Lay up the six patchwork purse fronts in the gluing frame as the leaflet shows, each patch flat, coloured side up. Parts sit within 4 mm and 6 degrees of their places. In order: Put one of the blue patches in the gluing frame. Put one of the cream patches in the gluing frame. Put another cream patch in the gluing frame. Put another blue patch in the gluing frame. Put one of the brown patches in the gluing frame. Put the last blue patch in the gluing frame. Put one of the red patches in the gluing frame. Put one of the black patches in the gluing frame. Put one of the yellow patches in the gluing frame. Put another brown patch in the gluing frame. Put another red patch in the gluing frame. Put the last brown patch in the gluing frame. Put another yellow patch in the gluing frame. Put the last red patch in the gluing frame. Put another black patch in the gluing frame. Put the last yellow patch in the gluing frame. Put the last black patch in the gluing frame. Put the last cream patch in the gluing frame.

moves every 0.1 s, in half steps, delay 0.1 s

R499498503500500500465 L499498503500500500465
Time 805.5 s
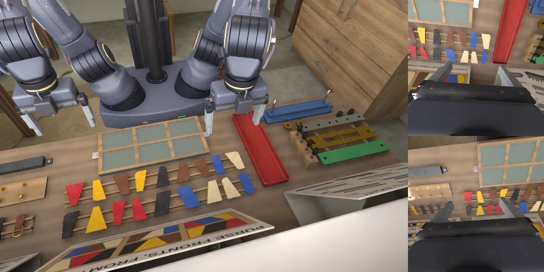C550 R421620357500600500597500526110e386545425 L522617357500600500597500526110e535548434

R500500500500498500500 L501500502500498500500
R499500498500494500500 L501502502500494500500
R498502497500490500500 L503506501500490500500
R498502497500486500500 L504510500500486500500
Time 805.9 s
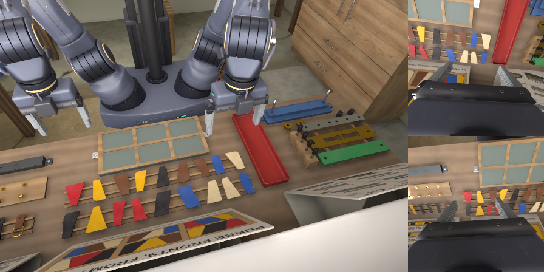C550 R421620356500600500596500529083e387545425 L522617357500600500596500529103e535548434

R497504495500482500500 L507514496500482500500
R496506490500476500500 L508518495500476500500
R495508489500470500500 L511522495500470500500
R495508489498466501500 L513526494500466500500
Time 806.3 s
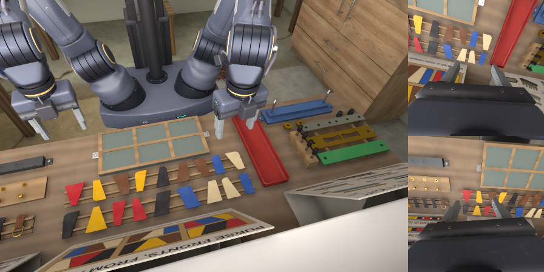C550 R420622354500600501591500542075e387545423 L524621356500600501591500542075e534548433

R494508487498466501500 L513528494500464500500
R496508486500464500500 L511528495499464498500
R498508485499464498500 L510526494497464499500
R496508486499464498500 L510526494498464501500
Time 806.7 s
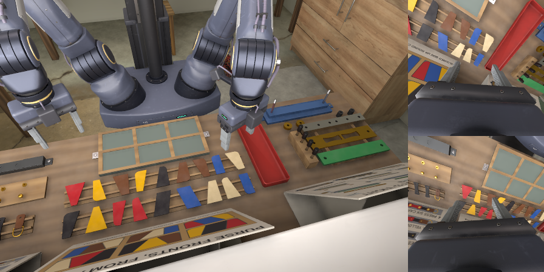C550 R419624351500600500577500564075e388545421 L527627354501600500577499564075e534549430

R493508485500464500500 L511526495500464500500
R493508485500464500500 L510528494500464500500
R493508485500464500500 L510526494500464500500
R494508487500464500500 L513528494500462500500
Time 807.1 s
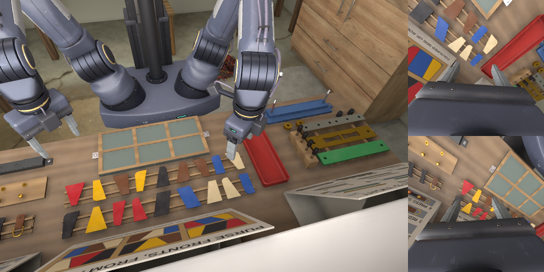C550 R418626348500600500558500582075e388546418 L529633353500600500557500582075e533550428

R495508484498464501500 L513526494500464500500
R495508484498464501500 L512526492500464500500
R495510484500464500500 L512526492499464498500
R495510484500464500500 L512528492499464498500
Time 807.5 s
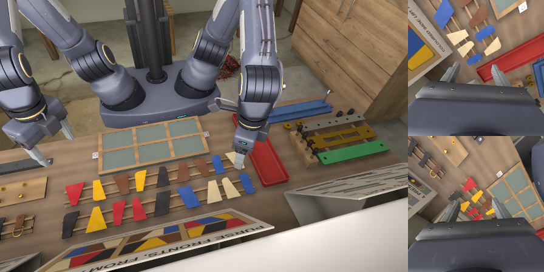C550 R417628344500600500534500594075e389546415 L531639351500600501533499594075e532551424

R496508486499464498500 L511528495498464501500
R497508488499462498500 L511528495498464501500
R495508489500464500500 L511526495500464500500
R494508487498464501500 L512526492500464500500
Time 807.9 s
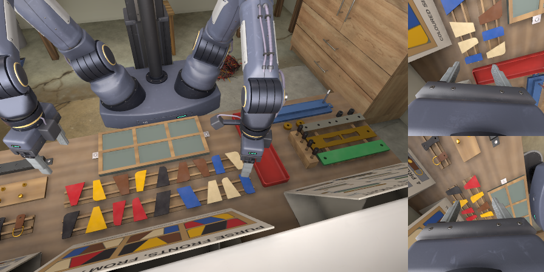C550 R416630341501600500508500600075e389547411 L534645349500600500508500600075e531552421

R496508486498468501500 L510524494500468500500
R497506488500470500500 L510522496499470498500
R496504490500474500500 L508518497499474498500
R496502493500480500500 L506516498500480500500
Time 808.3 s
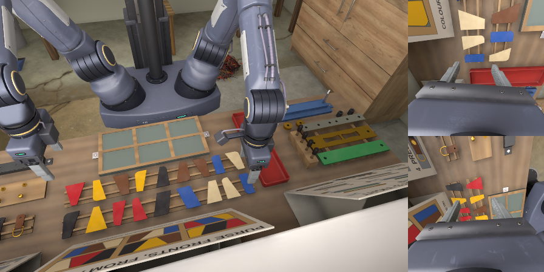C550 R415632338500600500485500599075e389548408 L536650348501600500485500599075e530554417

R497502495500484500500 L506510498498484501500
R498502497500490500500 L504506500500490500500
R500500500500494500500 L503504501500494500500
hold
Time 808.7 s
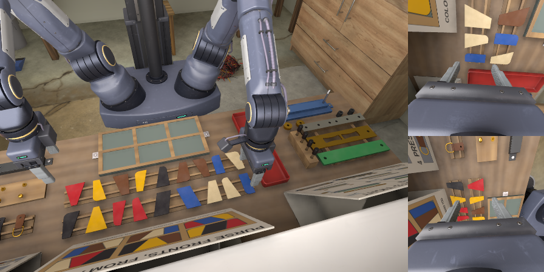C550 R414632337500600500475500597075e389548407 L537652347500600501475500597075e530555416

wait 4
R499498503 L499498503
L500496504
hold
hold
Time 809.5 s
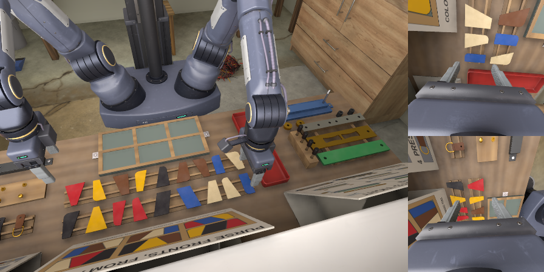C550 R414632337500600500474500597075e389548407 L537652347500600500474500597075e530555415

R499498503
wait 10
L501504502
L501510502
L503520501
L504526500
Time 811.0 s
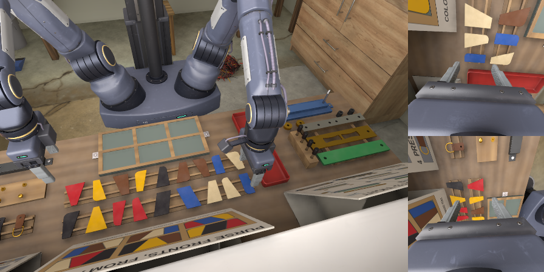C550 R414632337500600500474500597075e389548407 L537653348500600500474500597075e530555415

L506532501
L507536503
L504540502
L502538503
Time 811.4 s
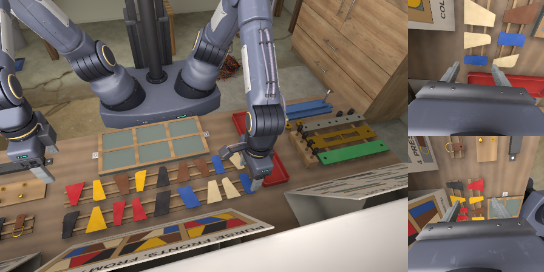C550 R414632337500600500474500597075e389548407 L538660347500600501474500597075e530557412

L502534503
L502530503
L501524502
L500514500
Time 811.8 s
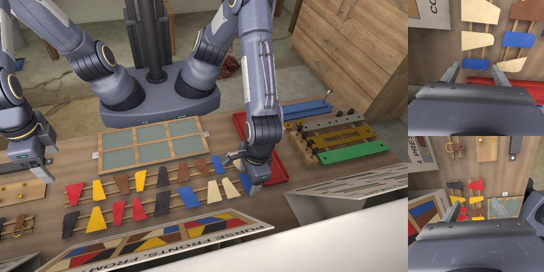C550 R414632337500600500474500597075e389548407 L538667348500600500474500597075e530560409

L500506500
hold
hold
hold
L501498502500500500490
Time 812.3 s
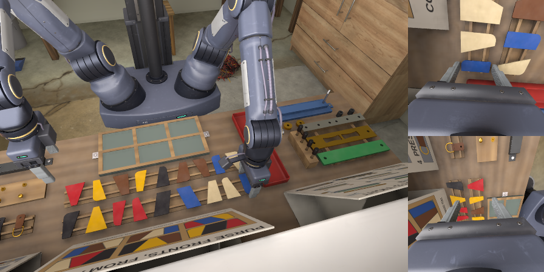C550 R414632337500600500474500597075e389548407 L538670347500600500474500597075e530561408

hold
hold
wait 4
L498500501500500500497
hold
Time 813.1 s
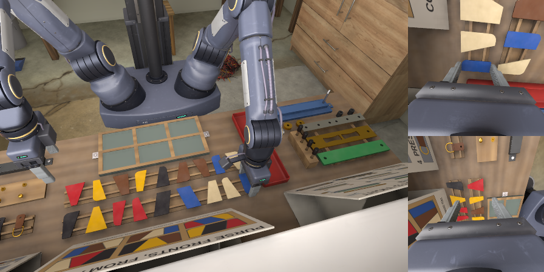C550 R414632337500600500474500597075e389548407 L538670347500600500474500597068e531561408

hold
hold
L499488503
L498476501
L498468501
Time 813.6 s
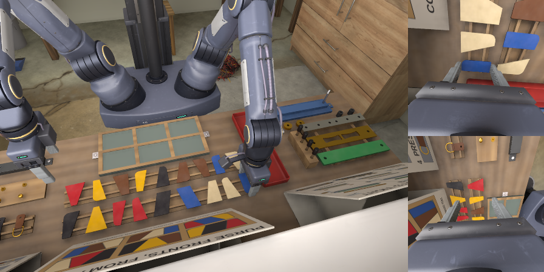C550 R414632337500600500474500597075e389548407 L538668347500600501474499597068e530561408

L496470505500502500500
L494474506500508500500
L493480507500512500500
L488486510500516500500
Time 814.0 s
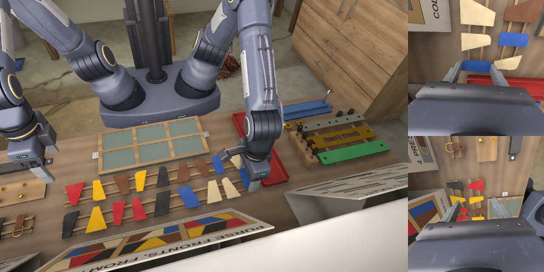C550 R414632337500600500474500597075e389548407 L537663348500600500478500597068e530558411

L484492512500520500500
L479498516500526500500
L476500518500530500500
L474500522500536500500
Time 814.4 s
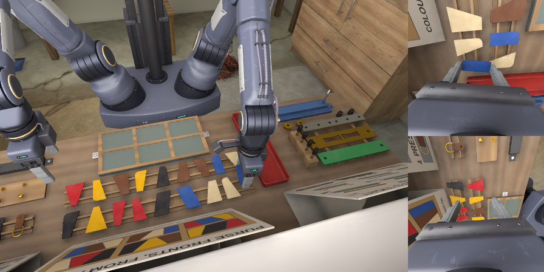C550 R414632337500600500474500597075e389548407 L534662350500600500493500600068e530557413

L472498523500538500500
L472498523498538501500
L470498524500540500500
L470498524500538500500
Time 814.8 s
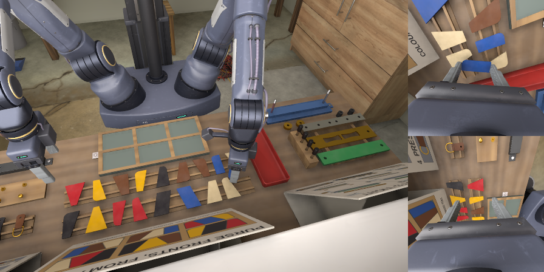C550 R414632337500600500474500597075e389548407 L528662355500600500520500598068e530555416

L471498521500538500500
L469498522501540502500
L471498521501540502500
L469498522500540500500
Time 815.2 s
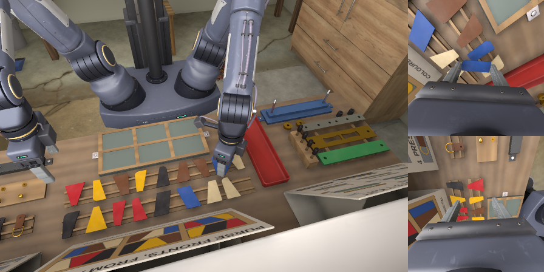C550 R414632337500600500474500597075e389548407 L522661359500600500547500588068e530553419

L469500522500538500500
L468498520500538500500
L469498522500538500500
L470496524500540500500
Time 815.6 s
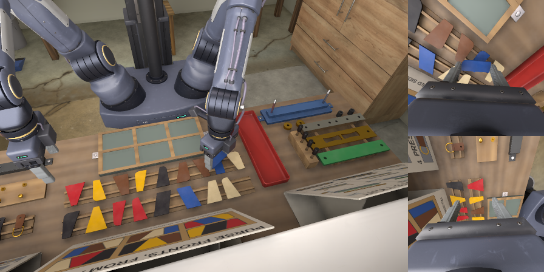C550 R414632337500600500474500597075e389548407 L515661363500600500570500572068e530552421

L470498524500540500500
L470498524501540502500
L470500524501538502500
L470500524500538500500
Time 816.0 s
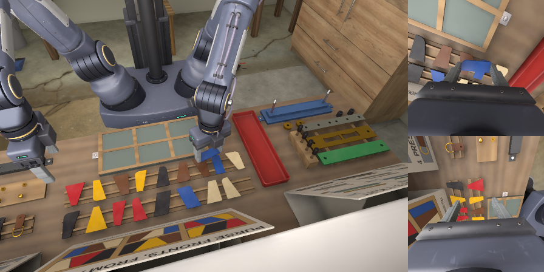C550 R414632337500600500474500597075e389548407 L509661368500600500587500549068e530551423

L467500523498540501500
L467500523500540500500e507500503
L470500524500538500500
L470500524500538500500
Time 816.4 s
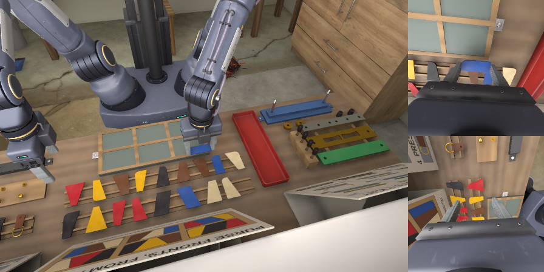C550 R414632337500600500474500597075e389548407 L502661372500600500597500522068e531551424

L472498523500538500500
L472500523500540500500
L472500523500540500500
L469500522501540502500
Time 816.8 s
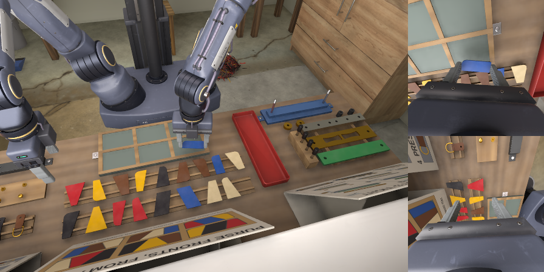C550 R414632337500600500474500597075e389548407 L496662377500600500600500494068e531551424

L471500521501538502500
L469498522500540500500
L469498522500538500500
L469498522500538500500
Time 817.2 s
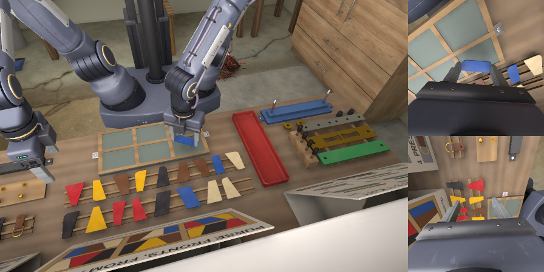C550 R414632337500600500474500597075e389548407 L490661381500600500594500466068e530551424

L472498523500538500500
L470498524500540500500
L470498524500540500500
L470498524500540500500
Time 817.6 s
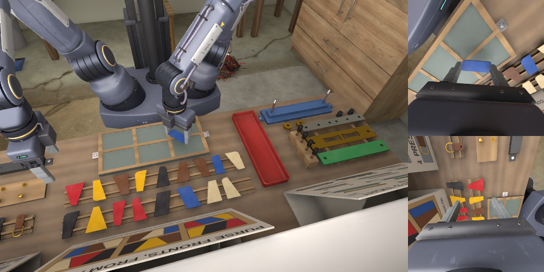C550 R414632337500600500474500597075e389548407 L484661385500600500581500442068e529551423

L470500524501538502500
L467500523501540502500
L469498522498538501500
L472498523498538501500
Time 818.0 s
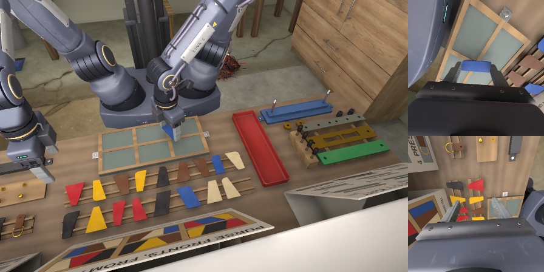C550 R414632337500600500474500597075e389548407 L477661390500600501561501421068e527551422

L474500522500536500500
L477500520500534500500
L479500516500530500500
L481502515500524500500
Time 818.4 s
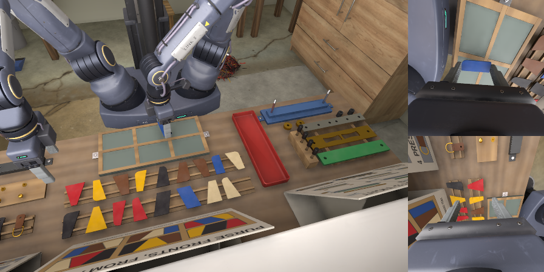C550 R414632337500600500474500597075e389548407 L472661394500600500539500408068e525551420

L484508512500518500500
L490514511500514500500
L494516509500510500500
L496518505
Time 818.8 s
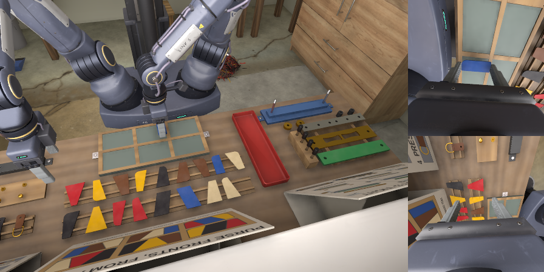C550 R414632337500600500474500597075e389548407 L469664396500600500527500404068e523552418

L499518503
L501514502
L501508502
hold
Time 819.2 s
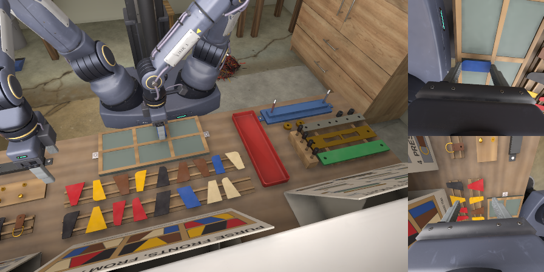C550 R414632337500600500474500597075e389548407 L469667396500600500527500404068e521554415

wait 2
L501502502498502501500
L499506503
L499508503498502501500
hold
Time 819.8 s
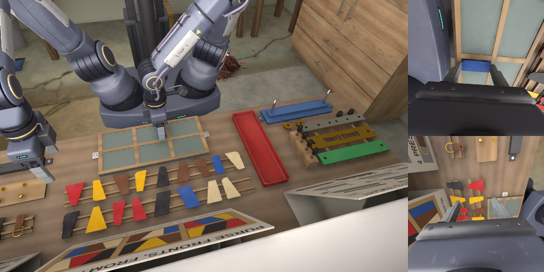C550 R414632337500600500474500597075e389548407 L468668396500600500526500403068e521554415

L501502502
hold
hold
L501500502500500500507
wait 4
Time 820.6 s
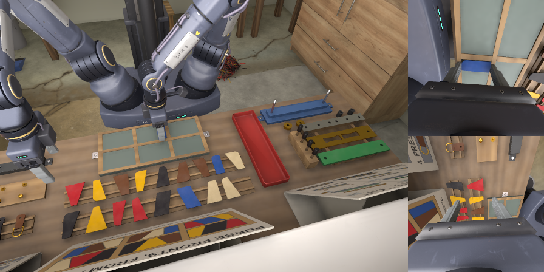C550 R414632337500600500474500597075e389548407 L468669396500600500525500403068e521554414

hold
hold
hold
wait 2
L502490503
